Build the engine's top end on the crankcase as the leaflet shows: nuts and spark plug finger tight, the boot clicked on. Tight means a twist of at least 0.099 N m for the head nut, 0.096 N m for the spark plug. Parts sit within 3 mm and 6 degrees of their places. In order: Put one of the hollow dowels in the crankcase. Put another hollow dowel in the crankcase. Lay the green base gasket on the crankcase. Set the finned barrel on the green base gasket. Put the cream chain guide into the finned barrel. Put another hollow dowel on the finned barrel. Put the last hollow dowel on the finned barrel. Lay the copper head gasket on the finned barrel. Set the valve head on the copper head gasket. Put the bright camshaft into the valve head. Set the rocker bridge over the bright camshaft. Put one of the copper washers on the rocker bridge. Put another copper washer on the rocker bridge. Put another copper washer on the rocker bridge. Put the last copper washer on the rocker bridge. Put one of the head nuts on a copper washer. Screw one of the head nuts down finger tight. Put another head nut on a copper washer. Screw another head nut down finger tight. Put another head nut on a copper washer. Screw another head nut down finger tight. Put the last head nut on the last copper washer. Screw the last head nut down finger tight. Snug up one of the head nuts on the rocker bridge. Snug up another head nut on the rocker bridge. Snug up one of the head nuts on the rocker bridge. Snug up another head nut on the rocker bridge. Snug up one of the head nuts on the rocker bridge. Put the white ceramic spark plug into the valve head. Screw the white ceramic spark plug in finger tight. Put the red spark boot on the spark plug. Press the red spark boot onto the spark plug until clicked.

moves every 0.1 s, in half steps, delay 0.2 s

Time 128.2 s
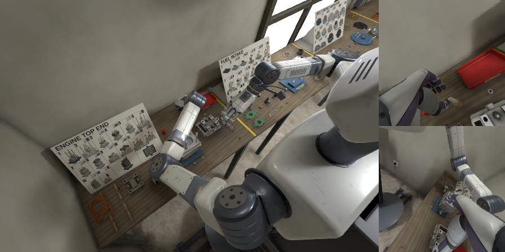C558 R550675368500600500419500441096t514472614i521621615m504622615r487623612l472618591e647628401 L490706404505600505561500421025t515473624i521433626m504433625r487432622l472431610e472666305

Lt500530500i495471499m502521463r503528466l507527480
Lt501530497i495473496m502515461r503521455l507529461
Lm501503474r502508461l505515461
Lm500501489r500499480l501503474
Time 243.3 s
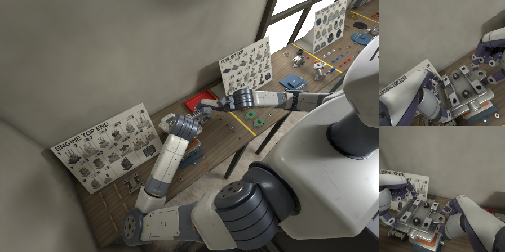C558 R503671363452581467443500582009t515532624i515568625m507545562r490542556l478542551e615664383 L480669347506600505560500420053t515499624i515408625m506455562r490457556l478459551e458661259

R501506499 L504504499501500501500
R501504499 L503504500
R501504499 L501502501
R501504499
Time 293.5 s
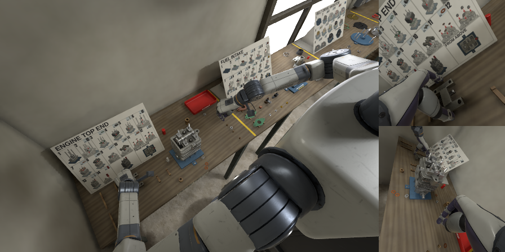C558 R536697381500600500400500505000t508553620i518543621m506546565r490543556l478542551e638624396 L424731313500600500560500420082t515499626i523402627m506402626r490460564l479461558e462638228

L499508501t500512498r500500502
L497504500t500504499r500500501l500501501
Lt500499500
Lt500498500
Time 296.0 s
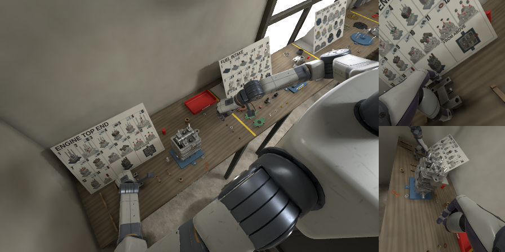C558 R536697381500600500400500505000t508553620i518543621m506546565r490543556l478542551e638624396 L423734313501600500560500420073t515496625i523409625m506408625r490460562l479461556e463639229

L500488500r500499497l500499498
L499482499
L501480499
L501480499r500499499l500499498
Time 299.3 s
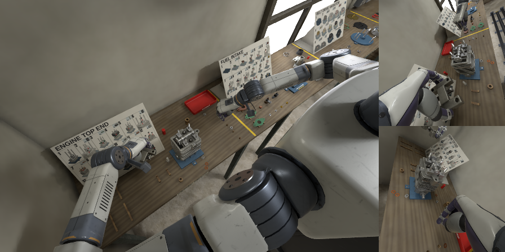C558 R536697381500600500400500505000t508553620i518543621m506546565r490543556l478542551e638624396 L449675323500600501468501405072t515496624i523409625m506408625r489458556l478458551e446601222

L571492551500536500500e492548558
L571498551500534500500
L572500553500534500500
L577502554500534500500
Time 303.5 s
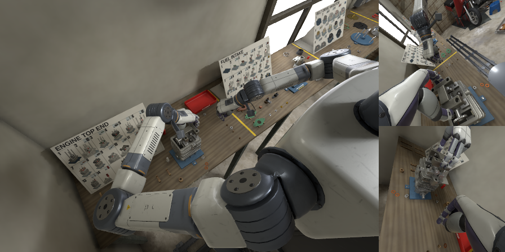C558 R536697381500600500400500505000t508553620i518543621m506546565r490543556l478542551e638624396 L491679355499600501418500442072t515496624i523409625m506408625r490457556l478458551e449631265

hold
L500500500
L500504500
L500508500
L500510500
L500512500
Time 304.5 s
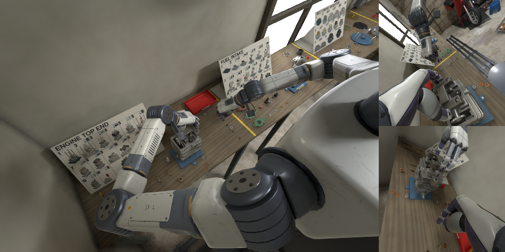C558 R536697381500600500400500505000t508553620i518543621m506546565r490543556l478542551e638624396 L491683355499600501418500442072t515496624i523409625m506408625r490457556l478458551e450632265

L501510499
L501508499
L501508499
L501506501
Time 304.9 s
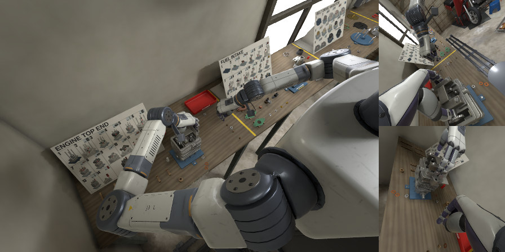C558 R536697381500600500400500505000t508553620i518543621m506546565r490543556l478542551e638624396 L491685355499600501418500442072t515496624i523409625m506408625r490457556l478458551e450633264

L501504501
hold
L500500500
hold
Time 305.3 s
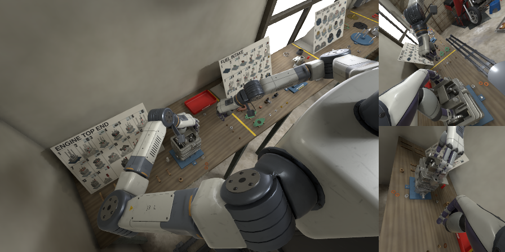C558 R536697381500600500400500505000t508553620i518543621m506546565r490543556l478542551e638624396 L492686355499600501418500442072t515496624i523409625m506408625r490457556l478458551e451634264

hold
L500500500t501488500i500506501m500506500
Lt501500500i500501500m500501500
L501500501t500502500i500498500m500498500
Lt500504500i500496500m500496500
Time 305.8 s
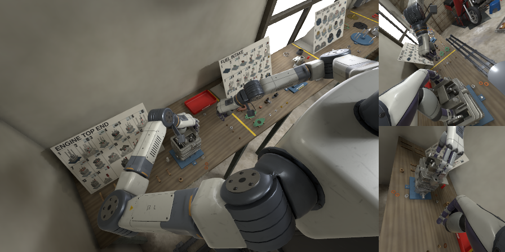C558 R536697381500600500400500505000t508553620i518543621m506546565r490543556l478542551e638624396 L492686355499600501418500442073t515496624i523408625m506408625r490457556l478458551e451634264

hold
Rm500499499 Lt500503500i500499500m500499500r500501502l500501501
Lt500503500
Lt500503500
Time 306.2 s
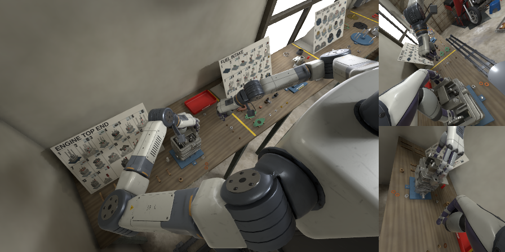C558 R536697381500600500400500505000t511554620i519541620m506546564r490543556l478542551e638624396 L492686355499600501418500442080t515499624i524404625m506405625r490457555l478458551e451634265

L497496500t500504500
L497486500
L499472499
L499458496t499504499
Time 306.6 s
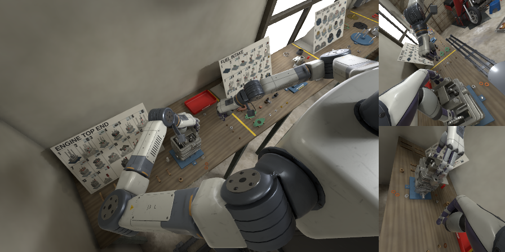C558 R536697381500600500400500505000t511554620i519541620m506545563r490543556l478542551e638624396 L492686355499600501418500442080t515500625i524405625m506405625r490458557l478459552e451634265

L490452487500496500500r500500501l500500501e482474487
L475452474500488500500t500499500r500501505l501501504
L454464458499478499500t500498500r500501505l500501505
L438482438499470499500r500501505l500501504
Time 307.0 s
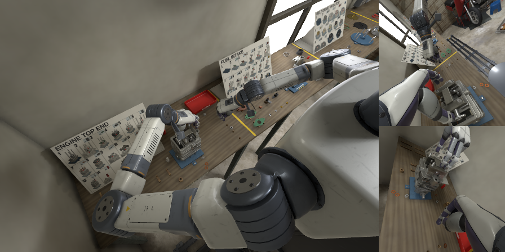C558 R536697381500600500400500505000t511554620i519541620m506545563r490543556l478542551e638624396 L490678354499600501419500441084t515504624i524405625m506405625r490458558l478459553e449631264

L442496442499472499500r500501504l500501503
L465502464l501501502
Ll501501502
L500500503r500500501l500500501
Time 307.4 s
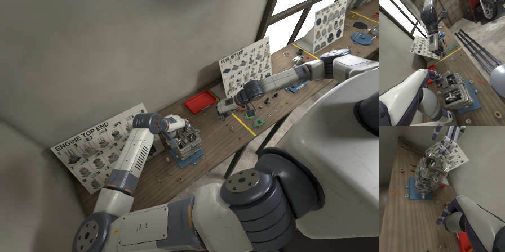C558 R536697381500600500400500505000t511554620i519541620m506545563r490543556l478542551e638624396 L480675344500600501431500428082t515502624i524405625m506405625r490460564l478461558e446624250

hold
hold
Rt505499501i499506503
Rt501480506i497521507m500499503r500499502
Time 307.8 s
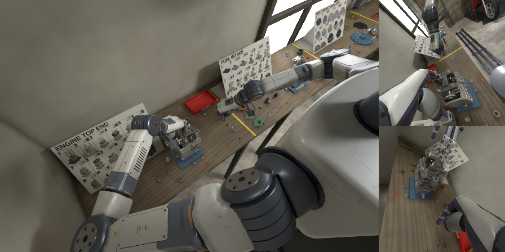C558 R536697382500600500400500505000t511554620i519541620m506545563r490543556l478542551e638624396 L480675344500600501431500427082t515502624i524405625m506405625r490460566l479461559e445623248

Rt503461508i496544508m500500504r500498505l500499503
Rt502443506i496558504m500499505r500498508l500499504
Rt503447502m500499508r500498508l501497506
Rt503468496i500523496l501498506
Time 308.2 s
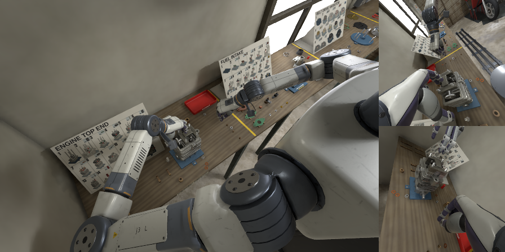C558 R536697381500600500400500505008t510533626i516568628m506545566r490542559l478541553e638624396 L480675343500600501431500427082t515502624i524405625m506405625r490460566l479461559e445623248

Rt503483496i501511497m500500505l500499504
Rr500500501l500500502
hold
R499504493500502500500t500514501i499489501 L496502498500498500500
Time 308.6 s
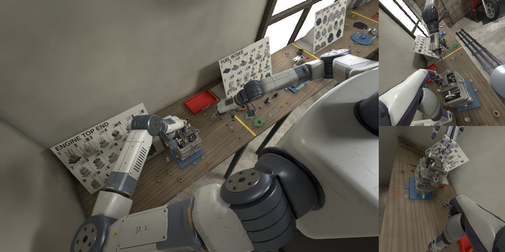C558 R536697381500600500400500505067t514491624i515603625m506544573r490540566l479539559e638624396 L480675344500600501431500428082t515502624i524405625m506405625r490460566l479461559e445623248

R499508482500504500500t500516499 L492502494500496500500
R498518466500506500500t500515495i500487500 L486502491500492500500
R498526452500508500500t500511489i500488490 L483500488500490500500
R494534439500510500500t501511485i501487484 L481500485500488500500
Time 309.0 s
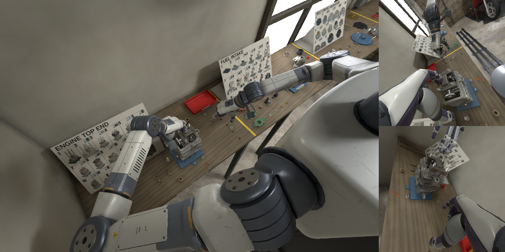C558 R536698379500600500400500506051t515503623i515594625m506544574r490540566l479539559e638625395 L479675343500600501432500426082t515502624i524405625m506405625r490460566l479461559e445623247

R493540429500512500500t501513488i501489485 L478502483500486500500
R490544423500512500500t502513493i502490492 L474504478500484500500
R489544422501512501500i501490497e480560456 L470504471500482500500
R488540423501512501500t501505499i501494499 L467506468500480500500
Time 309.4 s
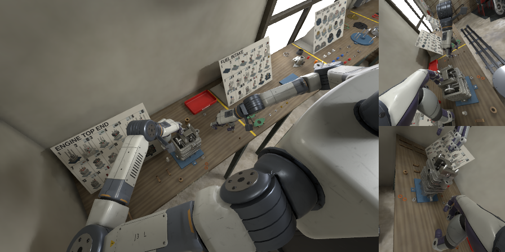C558 R535703370500600500401500512031t516516609i516579610m506544574r490540566l479539559e636634390 L476675341500600501438500422082t515502624i524405625m506405625r490460566l479461559e445621243

R490542423500514500500t500500499i501496500 L465512467500478500500
R490542423500514500500i500498500 L464518465500476500500
R490544423500514500500t500501500 L463524464500476500500
R486548425500512500500t499500500i500498499 L464530465500478500500
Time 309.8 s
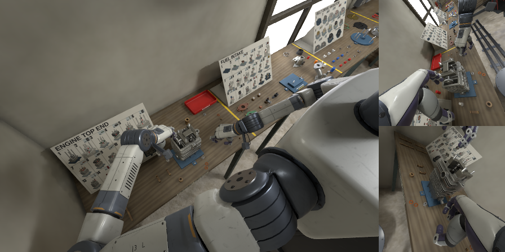C558 R533712353500600500402500522018t517524606i517569608m506544574r490540566l479539559e633645381 L469677334500600501450500413082t515502624i524405625m506405625r490460566l479461559e445616236

R479554432500510500500t500504499i501495498m500500498r500500498l500500499 L468538467500478500500
R466560444501508499500t500501500i500498500m500499500r501500500l500500501 L471544470500480500500
R450566459t500504499i500497499m500500499r500500499l500500499e443538452 L475548474500484500500
R444564473t500500501i499503501m500500501r500500501l500500501e439528462 L478546477500486500500
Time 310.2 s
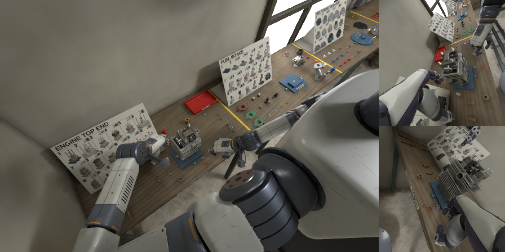C558 R530722339500600500404500529014t517526606i518566607m506544573r490540565l479539559e628656369 L462683328500600501464500407082t515502624i524405625m506405625r490460566l479461559e446612229

R447558485501500501500e444520470 L482544481500488500500
R456546489t500498501 L483536485500490500500
R469534494 L488530487500492500500
R479524495 L489524488500492500500
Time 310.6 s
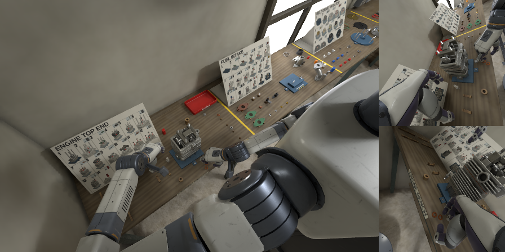C558 R521732335500600500405500530014t517527606i517567607m506543574r490540566l479539560e618662360 L459691324500600500472500404082t515502624i524405625m506405625r490460566l479461559e447611226

R489516497 L493520490
R496510496 L496514496500496500500
R497506497 L499510496
L500506497499498501500
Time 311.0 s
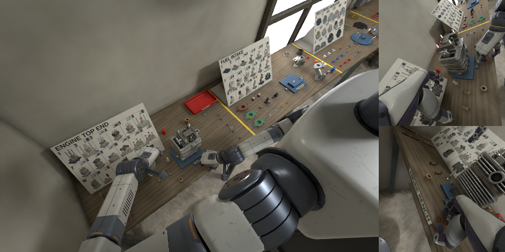C558 R516738333500600501405500530015t517526607i517568608m506543574r490540566l479539560e612664357 L456696322500600501476501403082t515502624i524405625m506405625r490460566l479461559e448612225

hold
hold
hold
R500502500
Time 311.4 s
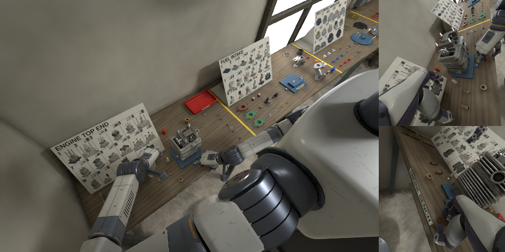C558 R516739333500600501405500530015t517526607i517568608m506543574r490540566l479539560e612664357 L456697321500600500478500403082t515502624i524405625m506405625r490460566l479461559e448613225

R500506500
R501510499
R501510499
R501510499
R500508500
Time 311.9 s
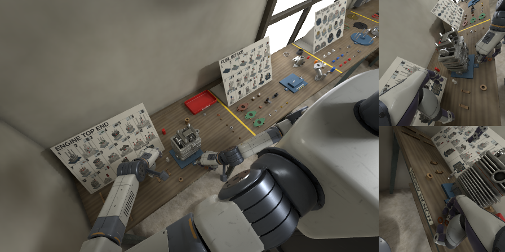C558 R516740333500600501405500530015t517526607i517568608m506543574r490540566l479539560e612664356 L456697321500600500478500403082t515502624i524405625m506405625r490460566l479461559e448613225

R500506500
hold
hold
Rt501505500i501496501
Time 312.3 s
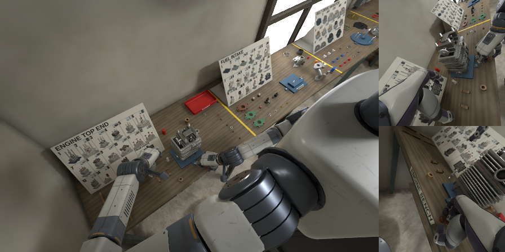C558 R516741333500600501405499530015t517526606i517568607m506543574r490540566l479539560e612664356 L456697321499600500478500403082t515502624i524405625m506405625r490460566l479461559e448613225

hold
Ri501496501
Ri500495500
R503506500
Rt500497500i500496500
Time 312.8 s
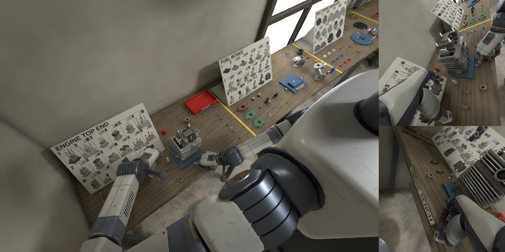C558 R516741333500600500405499530009t518530606i518565607m506543574r490540566l479539560e612664356 L456697321500600500478500403082t515502624i524405625m506405625r490460566l479461559e448613225

Ri501496501
hold
R503504500i500496501
Ri500496500
R501502499i500496500
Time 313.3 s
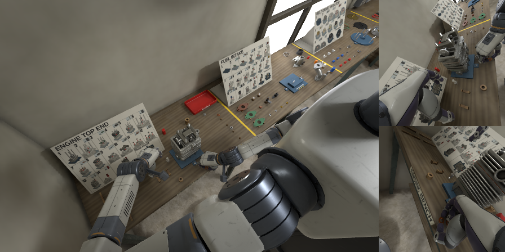C558 R515741333499600501405499530008t518528606i519559607m506543574r490540566l479539560e612664356 L456697321500600500478500403082t515502624i524405625m506405625r490460566l479461559e448613225

Ri501496500
R501502499i501496500
Rt500501500i499500500
Rt500504499i500499499m500500499r500500499l500500499
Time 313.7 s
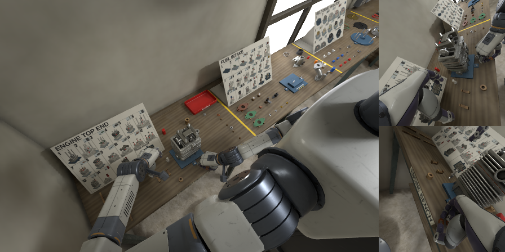C558 R515741333500600501405499530007t518527606i519555607m506543574r490540566l479539560e612664356 L456697321500600500478500403082t515502624i524405625m506405625r490460566l479461559e448613225

Rt500505498i500498498m500500497r500500497l500500497
hold
Rm500500497r500500497l501500497
Rt500502498m500500497r500500497l501500498
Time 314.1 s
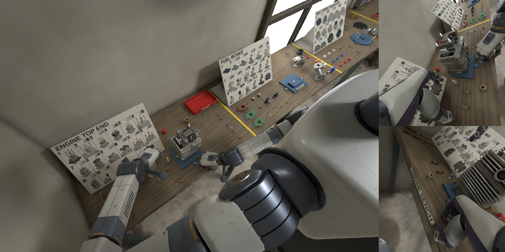C558 R516741333500600501405500530006t518529607i519556608m506544572r490540564l479539558e612664356 L456697321499600500478500403082t515502624i524405625m506405625r490460566l479461559e448613225

hold
Rm500500497r500500497l500500498
R501502501
R501500501m500500497r500501498l500501498
R501496501
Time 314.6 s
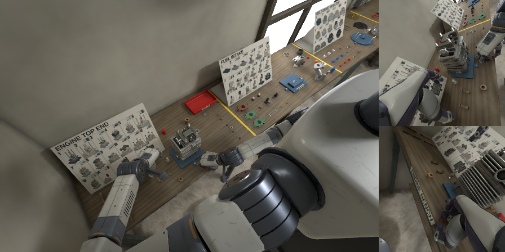C558 R516741333500600500405500530006t518529607i519557608m506544568r490540560l479539555e612664355 L456697321499600500478500403082t515502624i524405625m506405625r490460566l479461559e448613225

R501492501
R499486501t499502499i501495498m500501499r500501499l500501499
R499484499
R499480499
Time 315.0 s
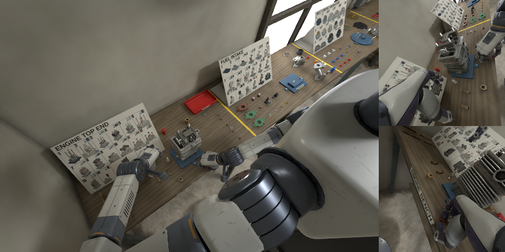C558 R516740333500600500405500530006t518529606i518557608m506544565r490541559l479540553e612664356 L456697321500600500478500403082t515502624i524405625m506405625r490460566l479461559e448613225

R499480499
R499484501
R497488500
R500494500
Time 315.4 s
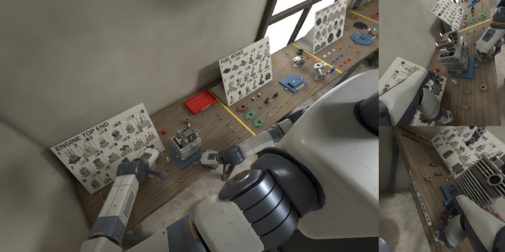C558 R516736333500600501405500530006t518529607i519556608m506545565r490542558l479541552e613664357 L456697321500600500478500403082t515502624i524405625m506405625r490460566l479461559e448613225

hold
hold
hold
R500488500e497496511
R500476497500496500500
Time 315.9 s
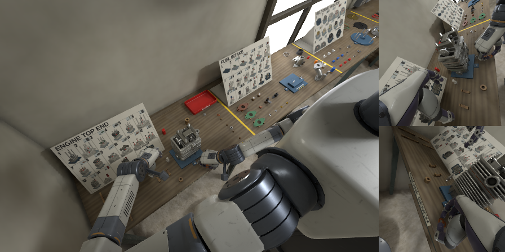C558 R516735333500600501405500530006t518529607i519556608m506545565r490542558l479541552e613664357 L456697321500600500478500403082t515502624i524405625m506405625r490460566l479461559e448613225

R497462500500494500500
R497456500500492500500
R496440501499490499500
R499426501499486499500
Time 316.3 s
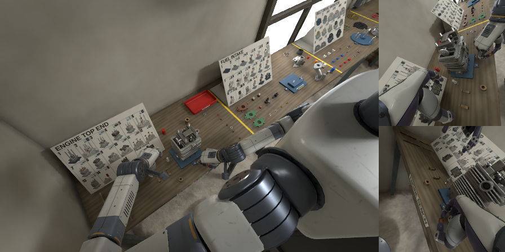C558 R515731332500600501404500529006t518529607i519556608m506545565r490542558l479541552e613663360 L456697321500600500478500403082t515502624i524405625m506405625r490460566l479461559e448613225

R499414501500484500500e496474545
R501410499500482500500e495472549
R500404497500482500500e488470548
R499398496499482499500
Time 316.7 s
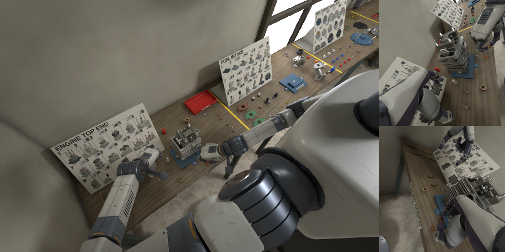C558 R515718333500600500402500521006t518529607i519556608m506545565r490542558l479541552e613659366 L456697321500600500478500403082t515502624i524405625m506405625r490460566l479461559e448613225

R499396499499482499500
R497396500499480499500
R489398505500478500500
R476404512500478500500
